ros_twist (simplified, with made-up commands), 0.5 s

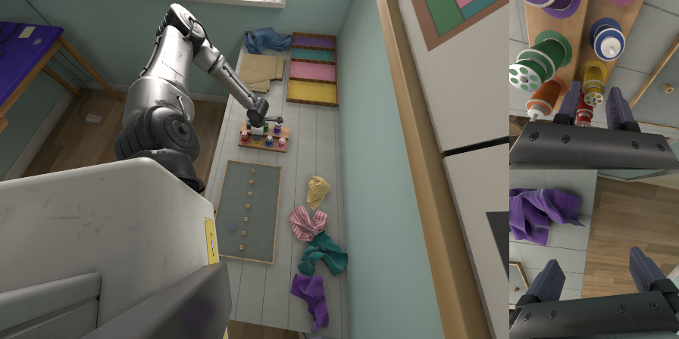R 293 -322 149, 0 0 -100, 0 -100 0, 94. L 276 509 91, 0 0 -100, -26 -97 0, 39. Head 79 69. Camera 171 55 816, 7 35 -93, 98 -20 0

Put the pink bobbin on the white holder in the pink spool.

right_twist: {linear: {x: 0.000, y: 0.000, z: 0.000}, angular: {x: 0.00, y: 0.00, z: 0.00}}
right_gripper: {position: 0.094}
left_twist: {linear: {x: -0.013, y: -0.012, z: 0.037}, angular: {x: 0.00, y: 0.00, z: 0.00}}
left_gripper: {position: 0.039}
head: {pan: 0.00, tilt: 0.00}
